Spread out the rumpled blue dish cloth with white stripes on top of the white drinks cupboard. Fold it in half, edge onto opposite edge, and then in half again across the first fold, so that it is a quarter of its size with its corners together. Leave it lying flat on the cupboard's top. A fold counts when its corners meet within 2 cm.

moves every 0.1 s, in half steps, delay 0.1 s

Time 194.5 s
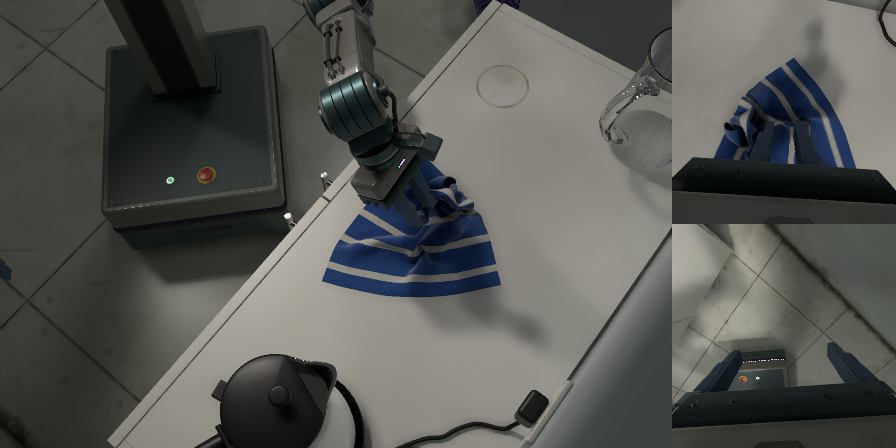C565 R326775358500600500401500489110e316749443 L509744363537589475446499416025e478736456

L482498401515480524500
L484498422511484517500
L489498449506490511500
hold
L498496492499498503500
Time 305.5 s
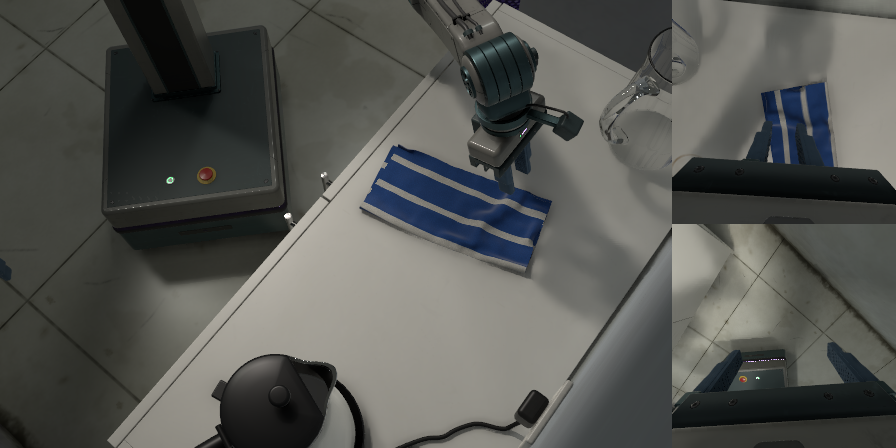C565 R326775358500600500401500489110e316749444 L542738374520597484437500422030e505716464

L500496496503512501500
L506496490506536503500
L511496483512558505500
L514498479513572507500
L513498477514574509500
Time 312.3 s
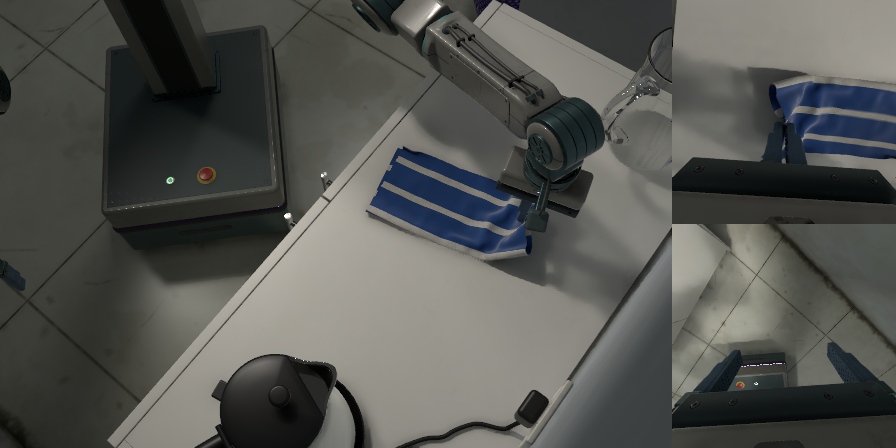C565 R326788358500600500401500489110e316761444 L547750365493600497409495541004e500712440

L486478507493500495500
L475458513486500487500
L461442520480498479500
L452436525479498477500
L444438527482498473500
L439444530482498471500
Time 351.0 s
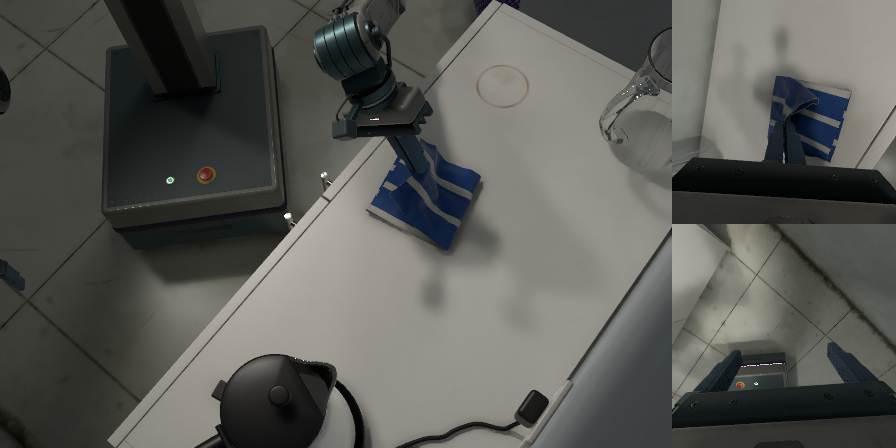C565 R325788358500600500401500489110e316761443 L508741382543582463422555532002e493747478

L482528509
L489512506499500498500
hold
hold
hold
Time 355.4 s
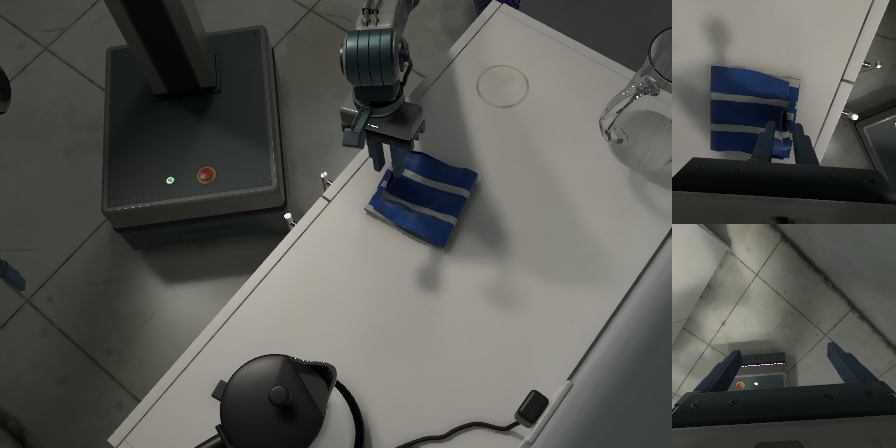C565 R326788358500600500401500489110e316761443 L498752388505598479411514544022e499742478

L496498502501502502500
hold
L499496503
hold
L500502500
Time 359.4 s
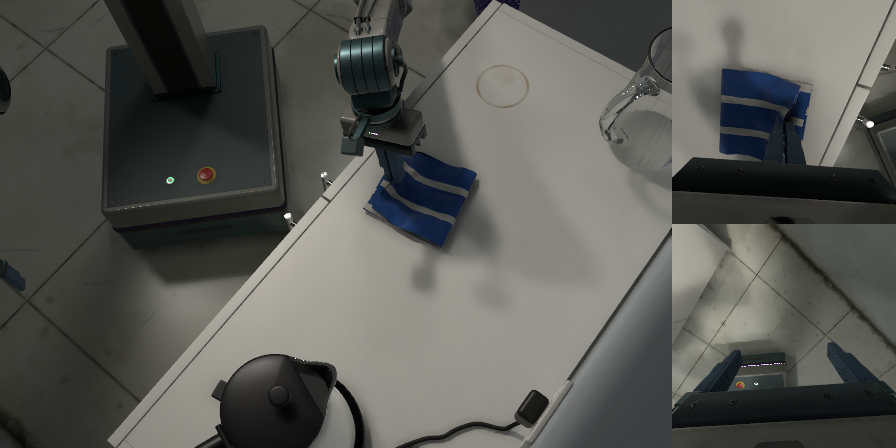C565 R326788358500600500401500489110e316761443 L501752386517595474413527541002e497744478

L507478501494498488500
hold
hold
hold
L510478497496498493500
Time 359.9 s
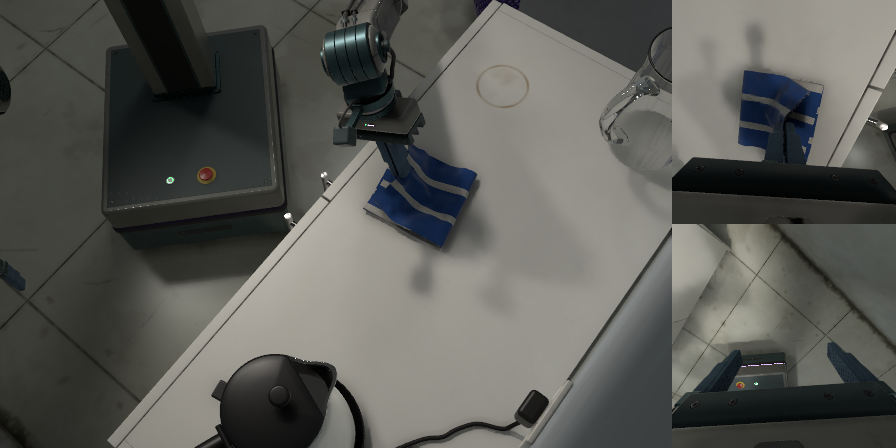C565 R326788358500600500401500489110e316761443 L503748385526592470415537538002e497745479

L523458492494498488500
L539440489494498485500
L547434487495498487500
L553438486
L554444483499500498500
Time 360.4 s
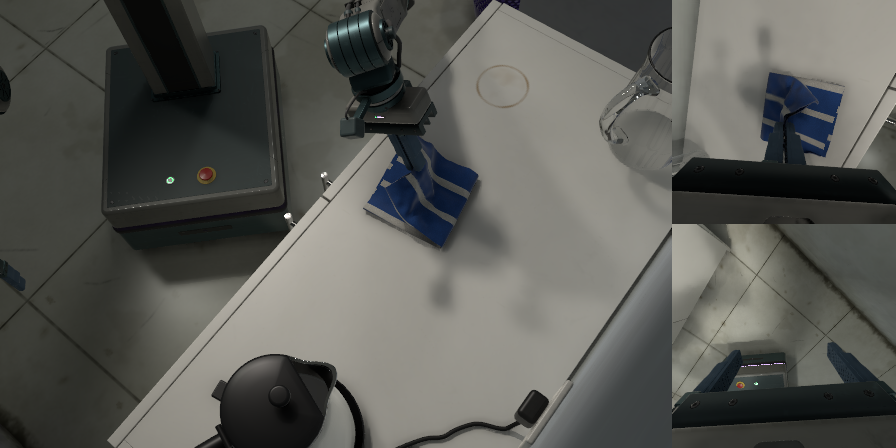C565 R326788358500600500401500489110e316761443 L511738383534588467418545536002e500740475

L552458482503500505500
L544468484502502508500
L529482491
L509492500499500498500
L480506513495498491500
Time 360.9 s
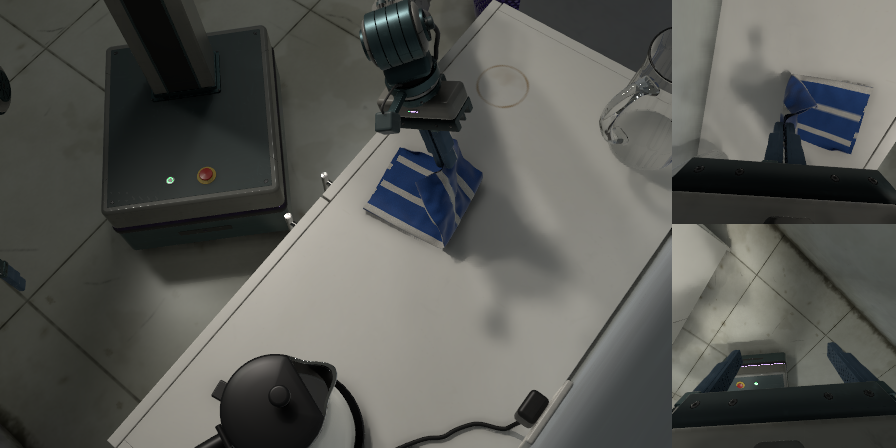C565 R326788358500600500401500489110e316761443 L519732379530590468417541537002e505733472

L455518521492498484500
L441530526491498482500
L441540526491496482500
L450544521492496484500
L459546517494498488500
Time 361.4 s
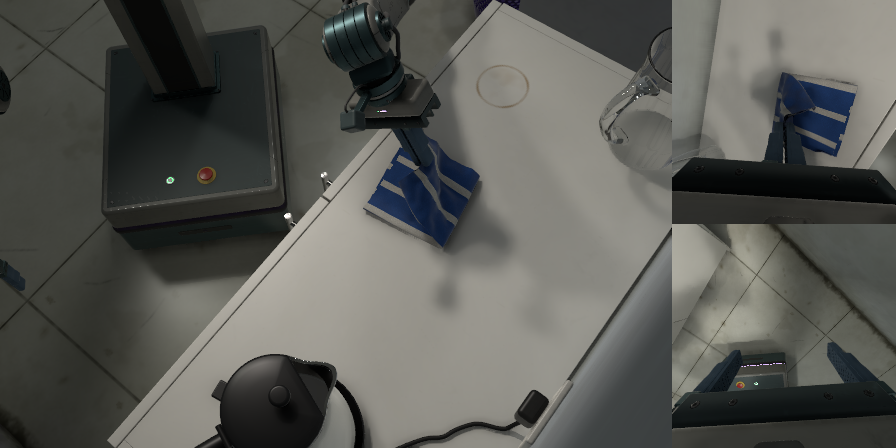C565 R325788358500600500401500489110e316761443 L509739384541583463421553532002e498743478

L467544515495498491500
L472538512
L482524509
L491510505499500498500
hold
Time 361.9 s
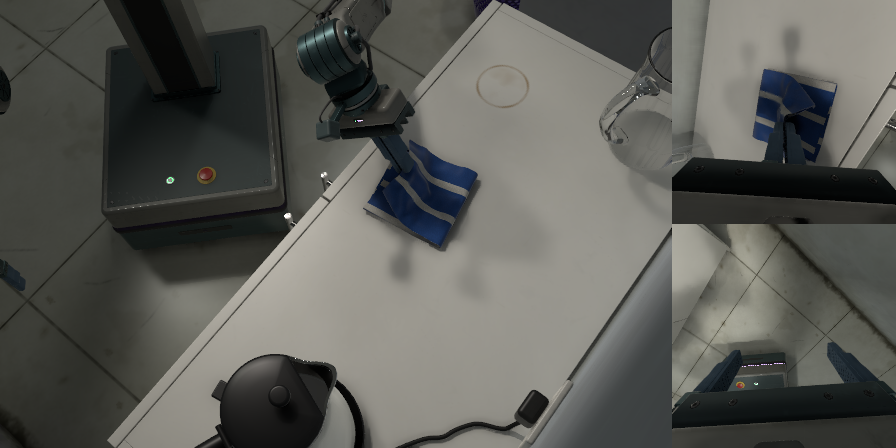C565 R326788358500600500401500489110e316761443 L505746386545581462423557530002e491750482

hold
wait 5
L489508501
L479518499
L474526502500502500500
L478526505501502502500
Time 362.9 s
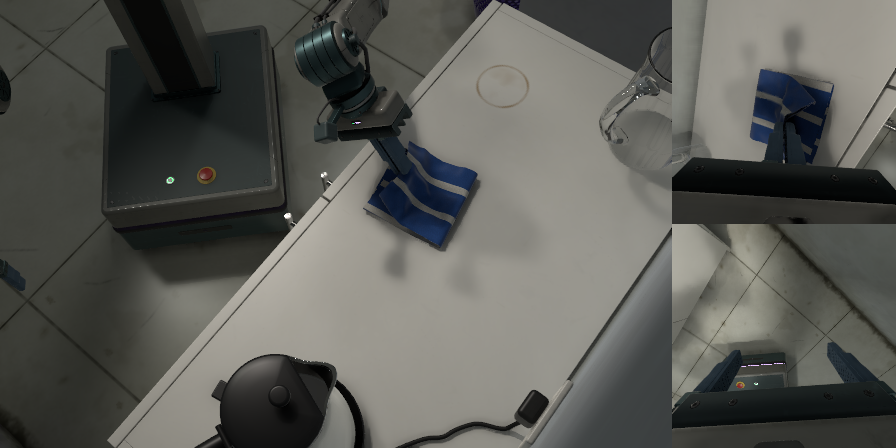C565 R326788358500600500401500489110e316761443 L503748386545581462423557530002e489752483

L483526507502502504500
L489526508503500505500
L490524507503500505500
L493520508503500505500
L494512505
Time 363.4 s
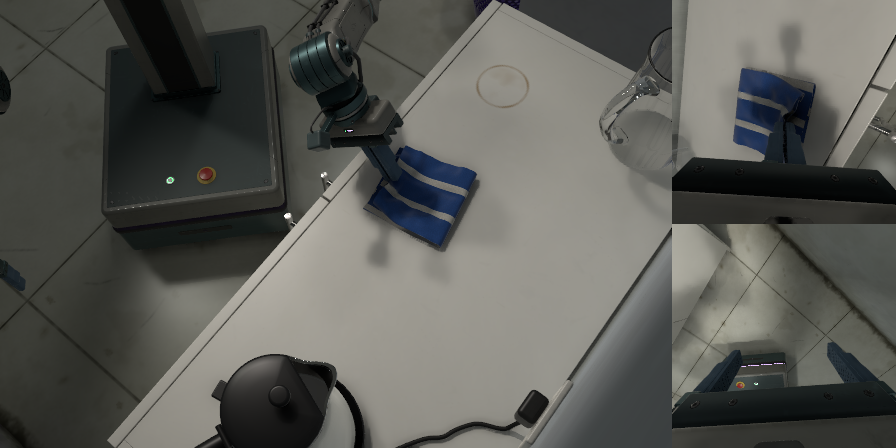C565 R326788358500600500401500489110e316761443 L500755387542583463422554532002e485755485

hold
hold
hold
L498488496
L500480491499500498500
L496484488
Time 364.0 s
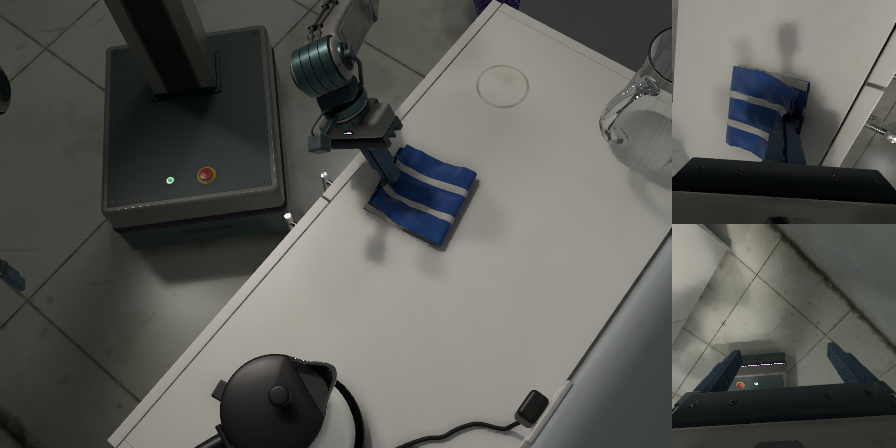C565 R326788358500600500401500489110e316761443 L499756387541584464421553532002e485755485

L495494491
L494506497
L495510503500500500500
L498510510501500502500
L502506512
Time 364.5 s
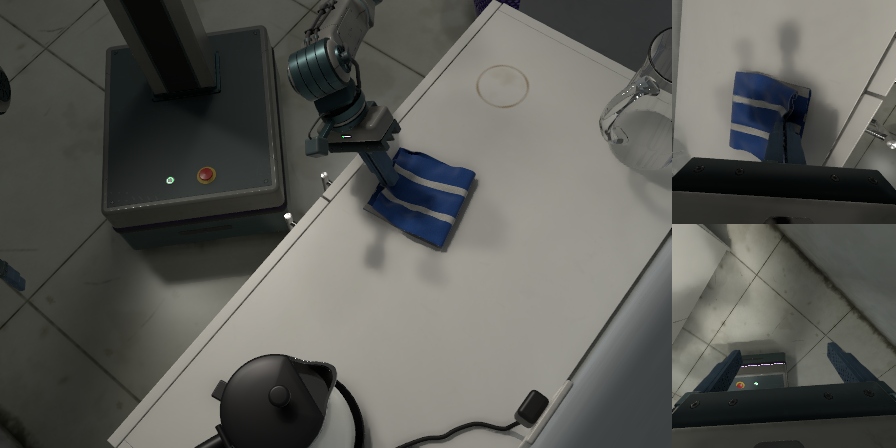C565 R326788358500600500401500489110e316761443 L499756385542583463422553532002e483756483

L505500513
L505498513
L504496512
hold
hold
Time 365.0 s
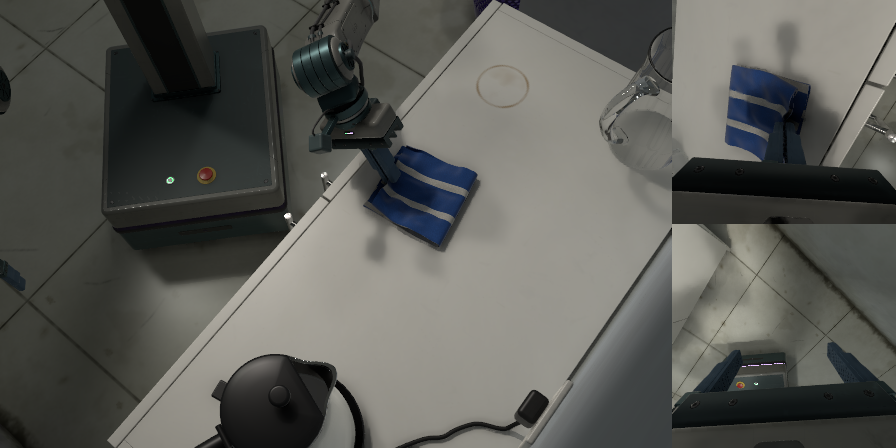C565 R326788358500600500401500489110e316761443 L500757388541584464421552532002e486755486

hold
L505478497502504504500
L512456494504508507500
L524436490506510511500
L529428487506510512500
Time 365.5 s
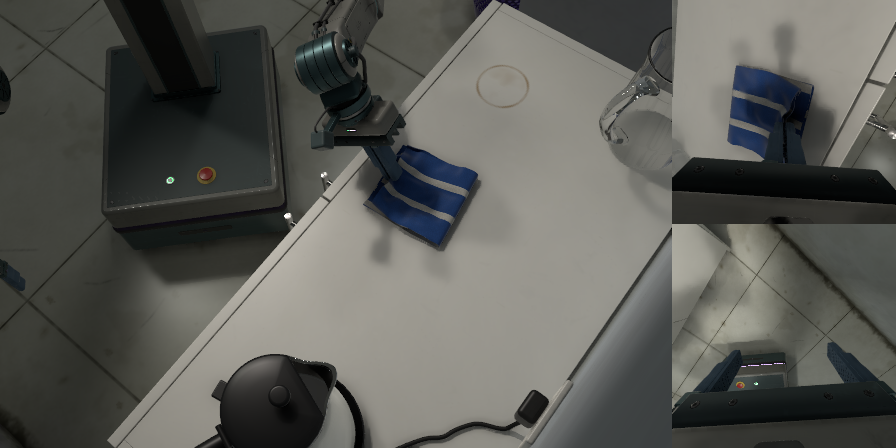C565 R325788358500600500401500489110e316761443 L501754387539585464421551534002e489752485

L536424483506506512500
L541424479506504511500
L550428474506502511500
L556436469506504512500
L565446464508504516500
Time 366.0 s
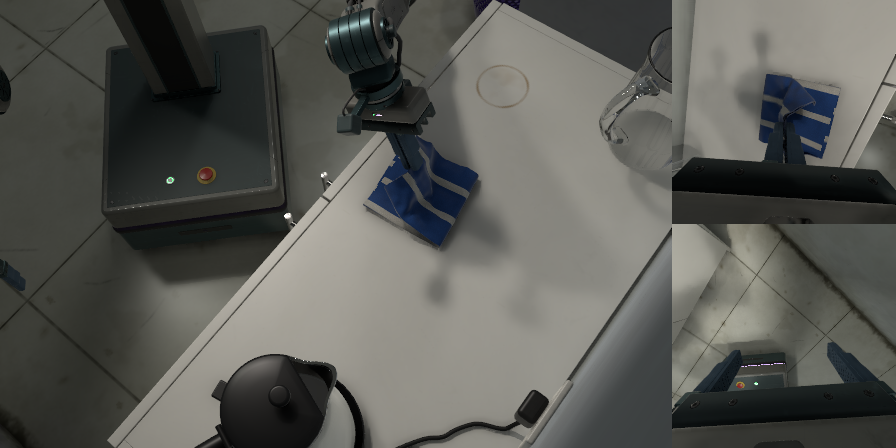C565 R326788358500600500401500489110e316761443 L510738382529590467418541540002e503737475

L568458462509504518500
L572472460513504520500
L572486460514504522500
L572502460515504524500
L572518460516504523500
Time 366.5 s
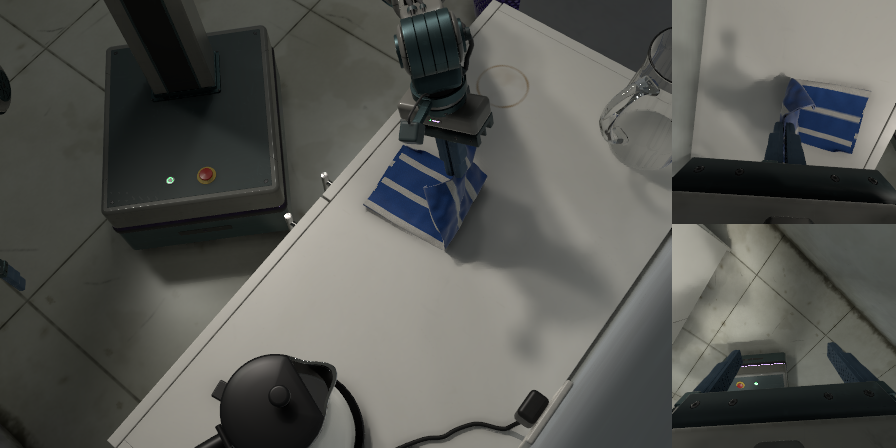C565 R326788358500600500401500489110e316761444 L523732375516595473415527546002e506728465

L570530461516504523500
L566538463518504522500
L559548467518502518500
L552558470519502515500
L543560475518502509500
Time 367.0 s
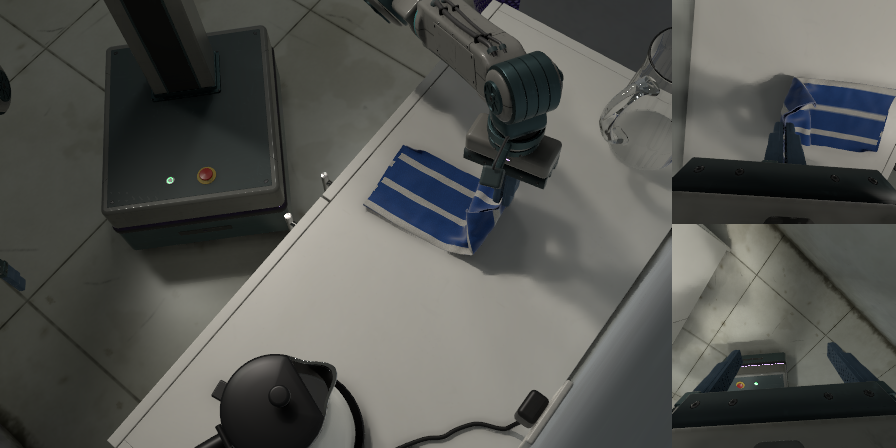C565 R326788358500600500401500489110e316761444 L539738366498599486414505550002e503719449

L535558480514502506500
L527552486511502503500
L520550490510502502500
L518546491508500503500
L514540493508500503500
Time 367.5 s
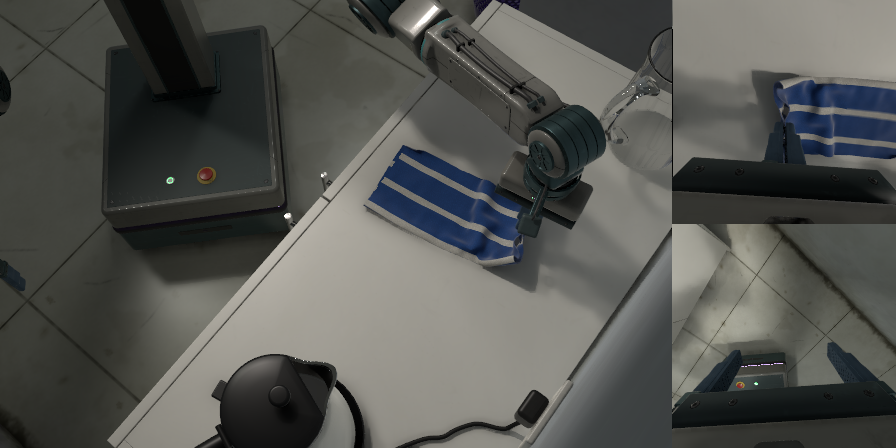C565 R326788358500600500401500489110e316761444 L547751362491600496414494551002e499709437

L507524496
hold
hold
hold
L497498504
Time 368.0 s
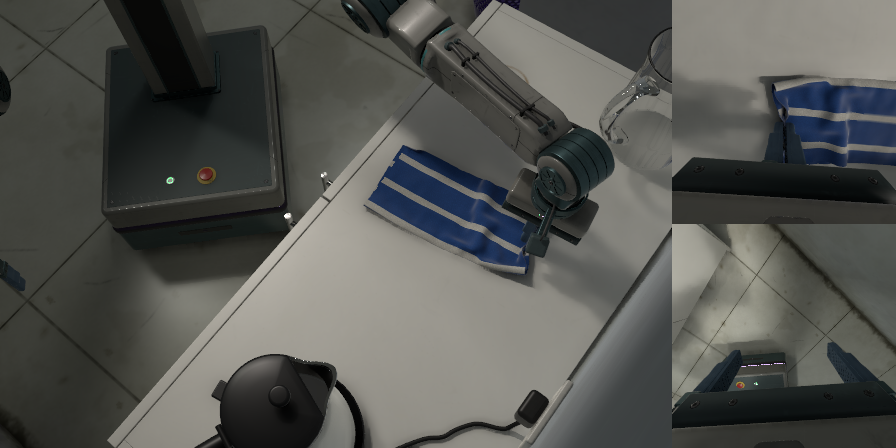C565 R325788358500600500401500489110e316761444 L549757360490599500414491551002e498702432

hold
hold
hold
L497496504500500500522
hold
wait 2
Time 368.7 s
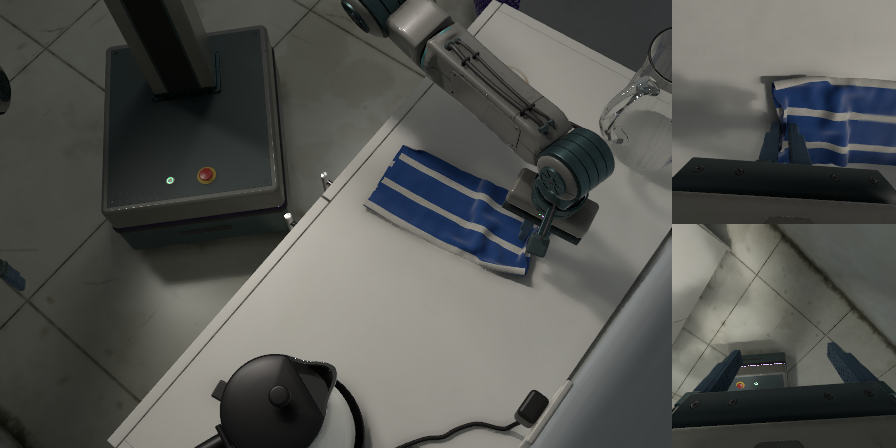C565 R326788358500600500401500489110e316761444 L549757360490599500414491551022e498701432

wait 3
L497488504
L496478505497500499500
L494460505495496498500
L490450507489490497500
L488452511488470499500
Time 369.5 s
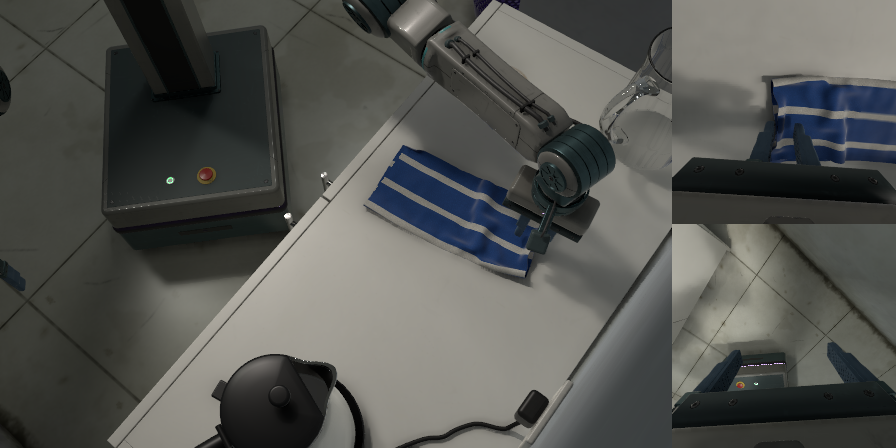C565 R326788358500600500401500489110e316761444 L549754360490600499414492551024e498703433

L486462512488450502500
L489472513488434504500
L491476514488428506500
L492480515488426506500
L493480517488426506500
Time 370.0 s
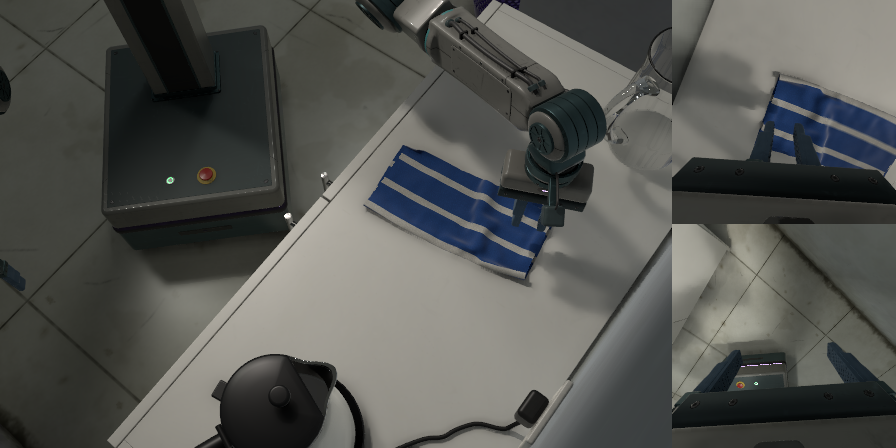C565 R326788358500600500401500489110e316761444 L547747362493599487402495519024e502713443

L493484517487426505500
L498486517487426505500
L499492516484428504500
L503494519483428502500
L506498520482428500500
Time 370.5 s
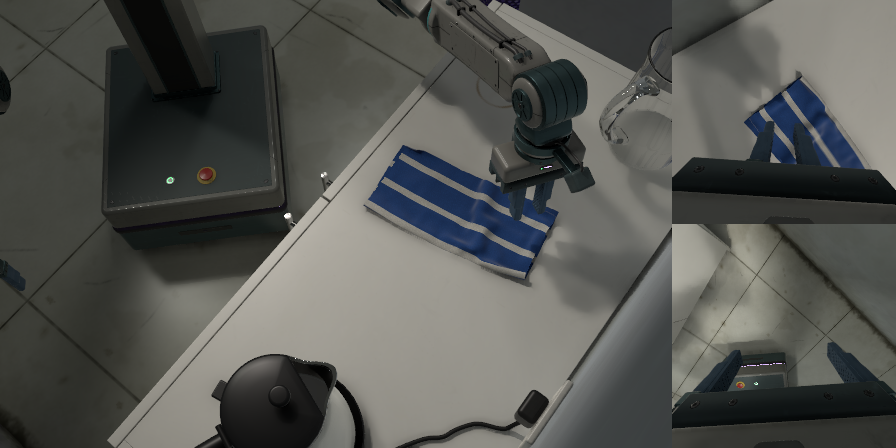C565 R326788358500600500401500489110e316761444 L546744366501597474408491461024e507721458

L508498520482426500500
L508500520480426501500
L508500520480430501500
L506498515487450500500
L502498508492472502500
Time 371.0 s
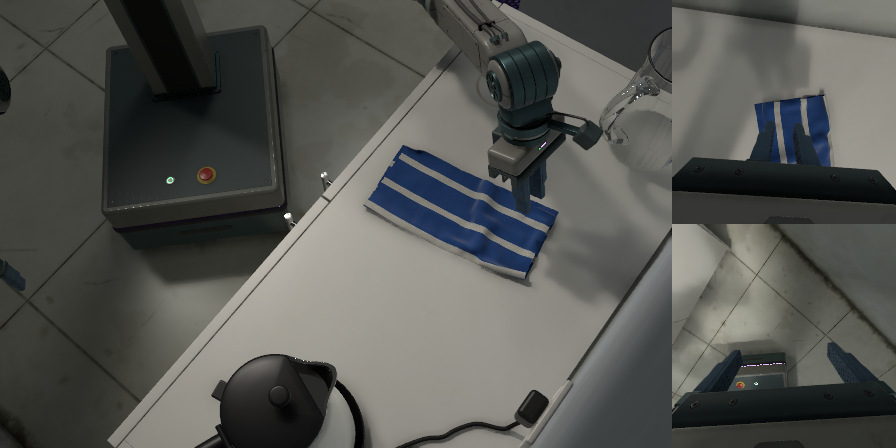C565 R326788358500600500401500489110e316761444 L548745369516593466437483424024e510725468

hold
hold
hold
hold
L478494518503500496500
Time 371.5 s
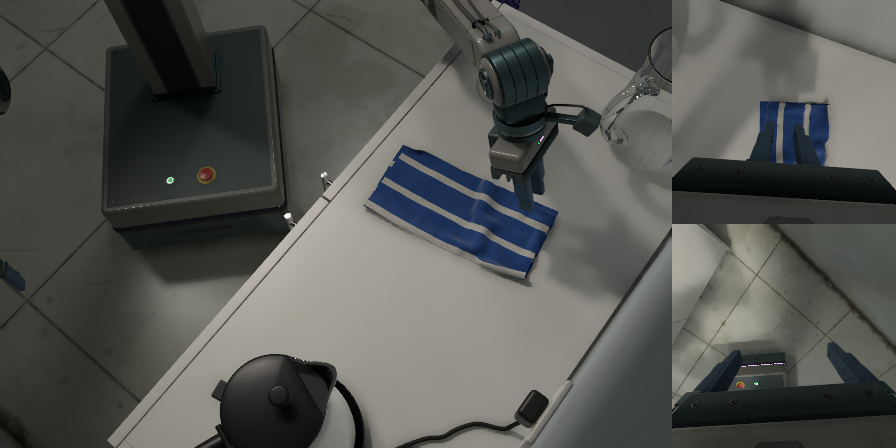C565 R326788358500600500401500489110e316761443 L549745370519592465447480418024e510725470

L455492535503500494500
L428492556506498490500
L408492570508498489500
L396494577509498486500
L394498578509496486500
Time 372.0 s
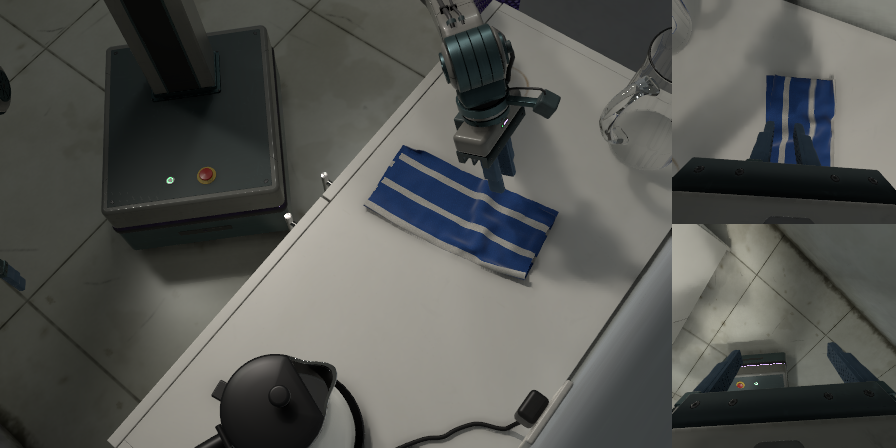C565 R326788358500600500401500489110e316761443 L537744379525592469446486417024e511728478

L398506576510494488500
L403514573509494491500
L406520571509494491500
L412520569509494491500
L425518559508494494500
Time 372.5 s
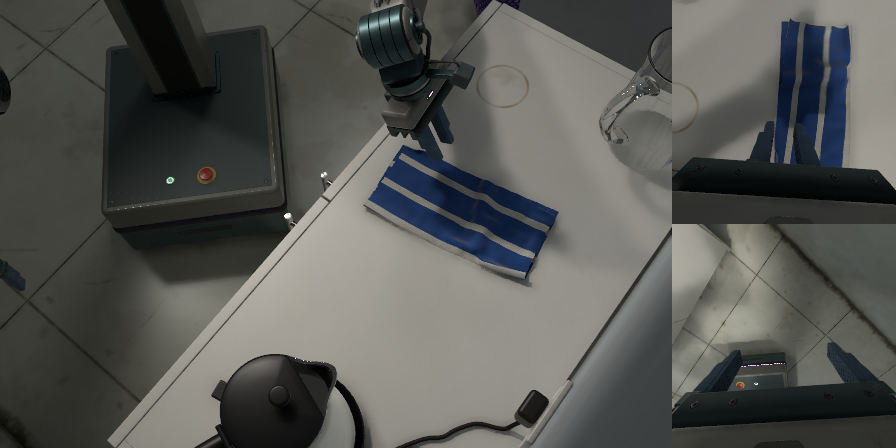C565 R326788358500600500401500489110e316761443 L516747394534591475449496414024e510733489

L443512546506494495500
L465506527
L482502514
hold
hold
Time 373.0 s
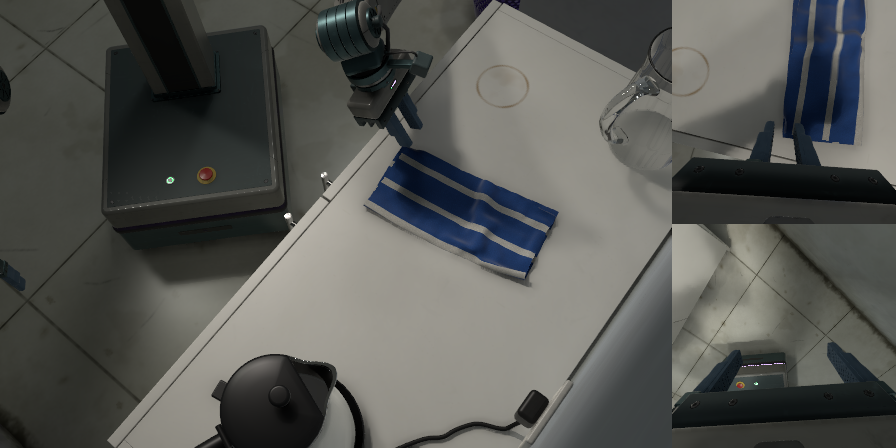C565 R326788358500600500401500489110e316761443 L507749402538590479451500413024e504740492

hold
L496514500509504518493
L493528499515506533500
L495534498517506536500
L496530500512504528500
L497524499507502514500
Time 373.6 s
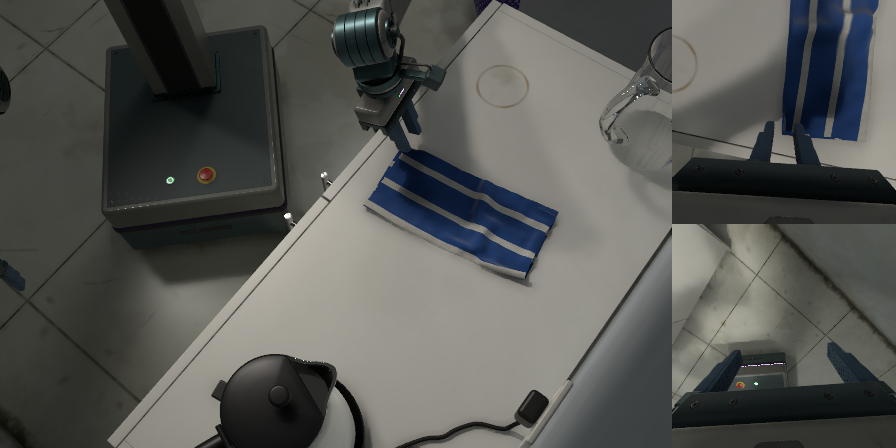C565 R326788358500600500401500489110e316761443 L507753401524596485449499414021e506738491

L496520502505500509500
L496514502
L499506503501500502500
hold
hold
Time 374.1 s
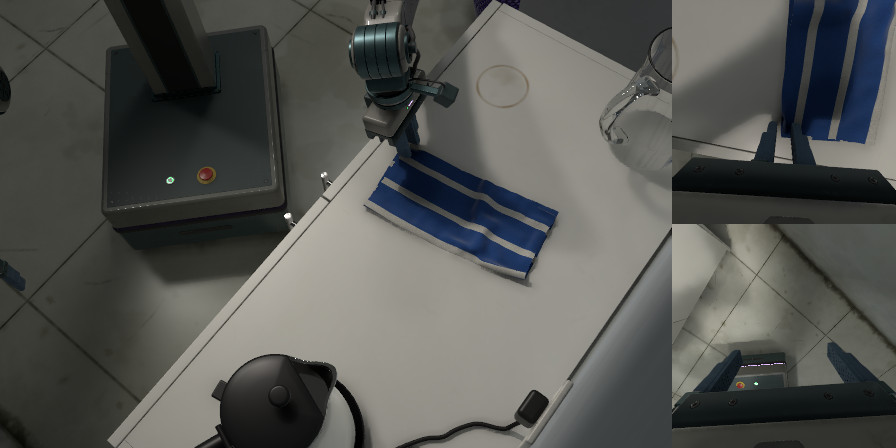C565 R326788358500600500401500489110e316761443 L506758401517598488449499414017e506738491

hold
L498496501500500500483
hold
hold
hold
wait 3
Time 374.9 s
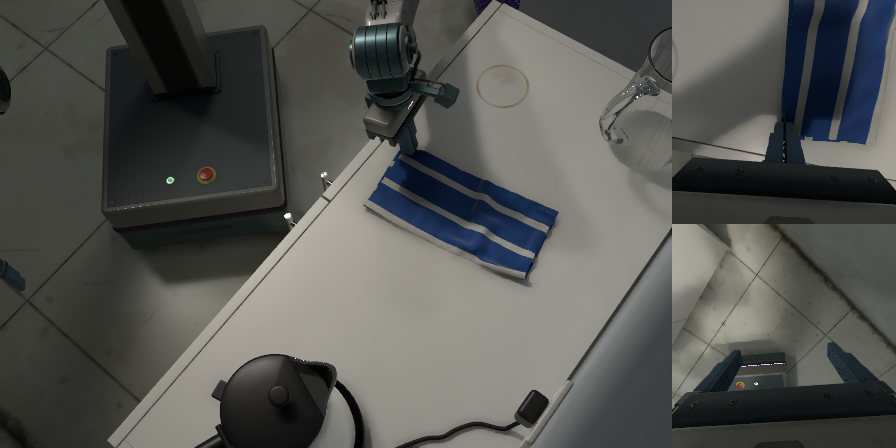C565 R326788358500600500401500489110e316761443 L507758401517598488449499414002e506738491

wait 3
L498494501
L497486499497502504500
L497476495493502508500
L497468490484504513500
L495466487477504516500
L494466485472506519500
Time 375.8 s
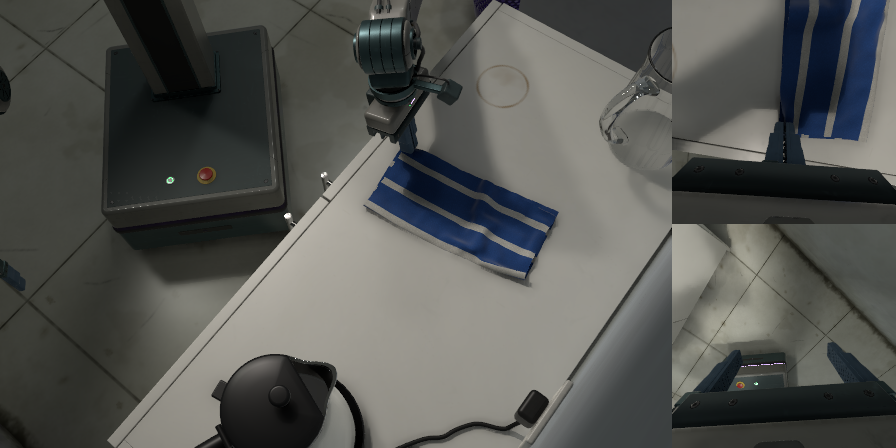C565 R326788358500600500401500489110e316761443 L506755400513598485448494415002e509735492

L493468486473506521500
L494474489479506516500
hold
hold
L497496499498500501500
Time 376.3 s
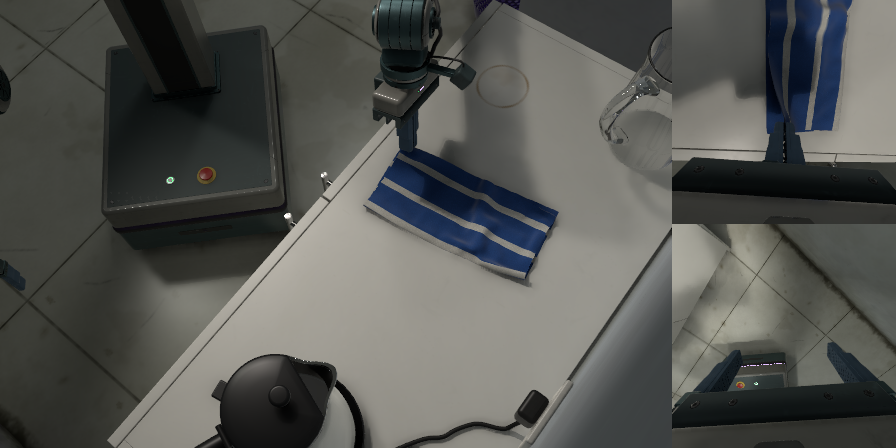C565 R326788358500600500401500489110e316761443 L506750397501595469447474420002e519721501

hold
hold
L496500509494500505500
L494504514489502510500
L492510520487502514500
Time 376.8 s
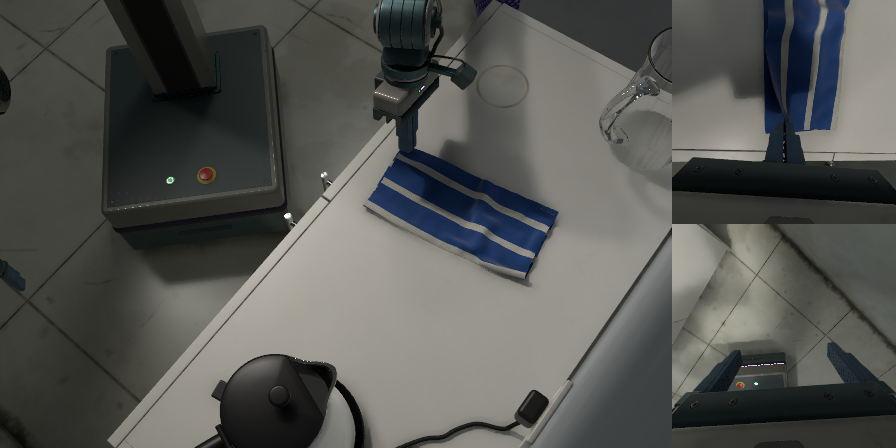C565 R326788358500600500401500489110e316761443 L505750397499594467447471420002e520720501

L494514519489502513500
L497516515489502510500
L499516512490502507500
L499516512492502506500
L499514512492502506500
